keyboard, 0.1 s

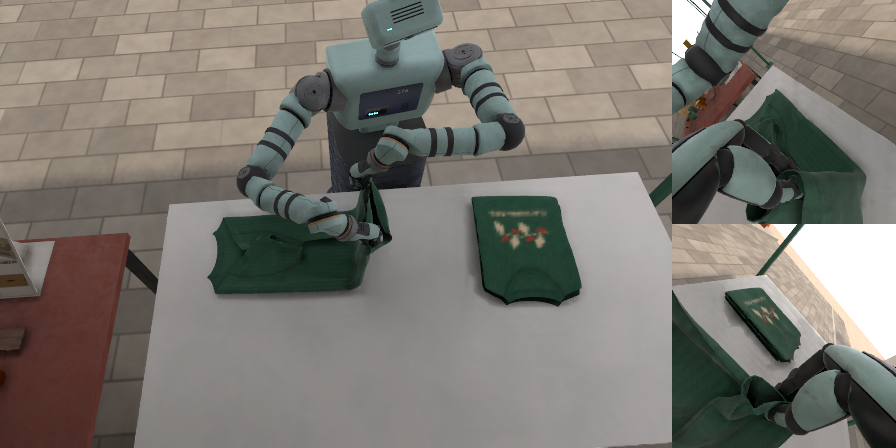R 52 1061 546, 10 99 0, 99 -10 3, 0, tips 12 30 104, 17 41 105, 5 42 105. L 39 1061 736, 12 99 1, 99 -12 4, 0, tips 12 -29 106, 19 -41 105, 2 -41 105. Base. Camera 1284, -3 87 50, 100 4 0

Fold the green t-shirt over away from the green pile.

R> a16 r9 s1 L> a16 r9 s1 l1
